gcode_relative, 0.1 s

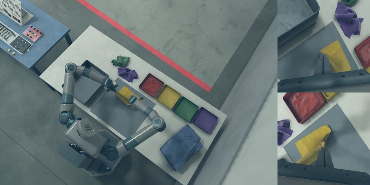R 579 -80 922, 16 13 -98, -67 -71 -20, 2. L 581 147 920, 16 -13 -98, 87 -45 21, 2. Base. Camera 41 -405 2976, 31 16 -94, 57 -82 5

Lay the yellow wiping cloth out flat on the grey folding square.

T1 G91 G1 X-12.9 Y-0.2 Z-10.8 A-0.2 B0.9 C-0.1 S4.0
T2 G91 G1 X-12.2 Y0.3 Z-11.4 A0.2 B1.1 C0.4 S2.1
